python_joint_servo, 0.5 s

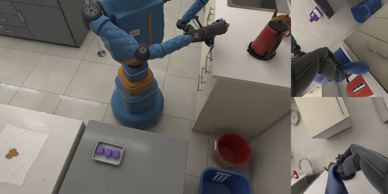R joints 73 -19 -83 68 -155 8 -78, 375 401 1177, -37 87 -31, 79 48 40, 0, tips 17 37 125, 24 51 125, 6 52 125, -13 48 121. L joints 58 81 -148 126 99 104 -131, 259 460 950, 71 71 3, -71 71 0, 4, tips 17 -31 125, 24 -51 125, 6 -52 126, -13 -48 121. Torso joints 421. Camera 939 -480 1888, -45 28 -85, 54 84 -1
right.servo_j([1.278, -0.339, -1.447, 1.186, -2.709, 0.136, -1.362])
right.gripper.move(0.000)
right.move_thumb(0.017, 0.037, 0.125)
right.move_index(0.024, 0.051, 0.125)
right.move_middle(0.006, 0.052, 0.125)
right.move_ring(-0.013, 0.048, 0.121)
left.servo_j([1.006, 1.406, -2.577, 2.199, 1.731, 1.811, -2.294])
left.gripper.move(0.004)
left.move_thumb(0.017, -0.031, 0.125)
left.move_index(0.024, -0.051, 0.125)
left.move_middle(0.006, -0.052, 0.126)
left.move_ring(-0.013, -0.048, 0.121)
torso.move(0.421)

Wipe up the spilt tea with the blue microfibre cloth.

right.gripper.move(0.001)
right.move_thumb(0.020, 0.061, 0.116)
right.move_index(0.023, 0.039, 0.120)
right.move_middle(0.006, 0.044, 0.122)
right.move_ring(-0.012, 0.048, 0.121)
left.servo_j([1.005, 1.405, -2.577, 2.199, 1.732, 1.813, -2.295])
left.gripper.move(0.000)
left.move_thumb(0.019, -0.057, 0.116)
left.move_index(0.023, -0.038, 0.120)
left.move_middle(0.006, -0.045, 0.122)
